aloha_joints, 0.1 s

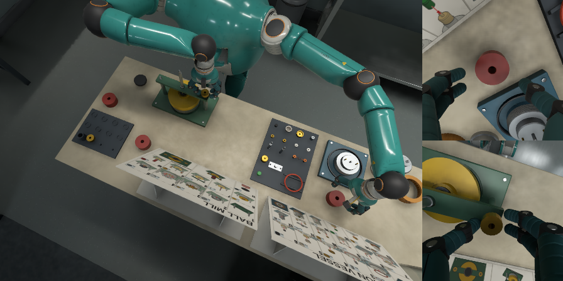R joints 137 34 -79 108 -65 84 174, 334 69 148, -1 0 -100, -32 95 0, 32, tips 0 -25 145, 12 23 147, -12 24 147. L joints 92 94 -75 51 -75 88 -147, 480 660 66, 0 0 -100, -59 -81 0, 73, tips 0 45 145, 12 -45 146, -12 -45 146. Torso joints 404. Base. Camera 756 271 917, -31 -13 -94, -39 92 0
[1.602, 1.644, -1.311, 0.892, -1.311, 1.537, -2.564, 0.58, 0.000, 0.045, 0.145, 0.012, -0.045, 0.146, -0.012, -0.045, 0.146, 2.387, 0.597, -1.374, 1.885, -1.143, 1.464, 3.030, 0.25, 0.000, -0.025, 0.145, 0.012, 0.023, 0.147, -0.012, 0.024, 0.147, 0.404, 0.000, 0.000, 0.000]

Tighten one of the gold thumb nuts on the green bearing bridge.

[1.602, 1.644, -1.311, 0.892, -1.311, 1.537, -2.564, 0.58, 0.000, 0.045, 0.145, 0.012, -0.045, 0.146, -0.012, -0.045, 0.146, 2.387, 0.597, -1.374, 1.885, -1.143, 1.464, 3.030, 0.25, 0.000, -0.025, 0.145, 0.012, 0.023, 0.147, -0.012, 0.024, 0.147, 0.404, 0.000, 0.000, 0.000]
